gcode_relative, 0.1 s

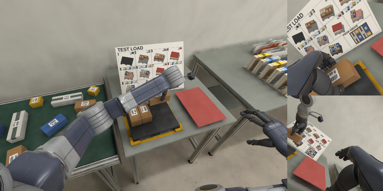R 429 -356 173, 64 30 -71, 64 30 71, 96, tips 15 -12 123, 21 106 124, 4 106 125, -13 107 122, -28 104 102. L 608 -13 132, 0 0 -100, -92 -40 0, 49, tips 14 -15 124, 21 -79 125, 4 -79 125, -13 -79 122, -28 -75 109. Base. Camera 112 12 643, 68 8 -73, 12 -99 0

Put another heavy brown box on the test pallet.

T1 G91 G1 X0.5 Y-0.9 Z-0.6
T2 G91 G1 X0.5 Y-1.0 Z-0.4 A0.0 B0.0 C0.0 S34.5
